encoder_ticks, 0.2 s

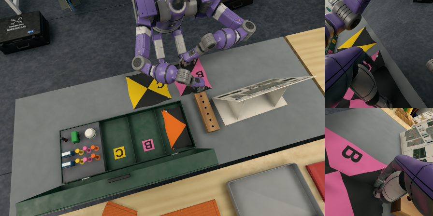R joints 103 24 -56 84 87 -79 -35, 564 3 14, 0 1 -100, 7 100 1, 1, tips 16 42 122, 21 56 124, 4 58 124, -13 54 122. L joints 110 43 -73 129 90 -65 -10, 377 3 25, 0 -1 -100, 4 100 -1, 55, tips 15 1 124, 15 -95 126, 6 -44 74, -10 -40 66. Torso joints 257. Base. Camera 1042 -327 1022, -37 8 -93, 26 96 -2
3223,2318,1408,3005,3033,1149,1651,1,16,42,122,21,56,124,4,58,124,-13,54,122,3298,2538,1221,3513,3074,1307,1936,55,15,1,124,15,-95,126,6,-44,74,-10,-40,66,257,0,0,2048

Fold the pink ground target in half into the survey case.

3224,2318,1408,3005,3033,1149,1651,0,16,43,122,21,55,124,4,59,125,-13,55,122,3309,2541,1208,3517,3074,1317,1941,39,15,-11,124,15,-84,126,6,-44,74,-10,-40,66,257,0,0,2048
